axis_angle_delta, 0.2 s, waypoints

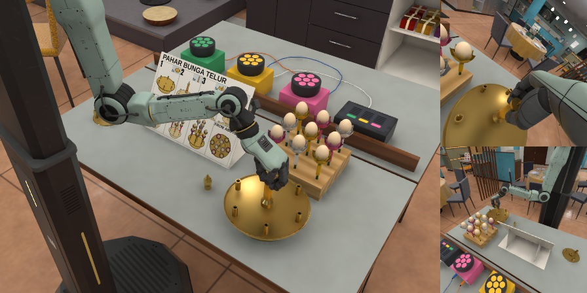R 331 -451 176, 1 0 -100, 13 -99 0, 18, tips 19 37 149, 31 73 150, 8 74 150, -14 52 68. Base. Camera -371 -978 1060, 52 54 -66, 72 -69 0

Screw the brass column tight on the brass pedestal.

position: 0.0 -0.1 0.0; rotation: 0.00 0.05 -1.00 14.0; gripper: 0.3; thumb: 0.1 0.9 -0.2; index: -0.1 -0.3 -0.1; middle: 0.0 -0.2 -0.1; ring: 0.0 -0.1 0.1
base: 0.0 0.0 0.0
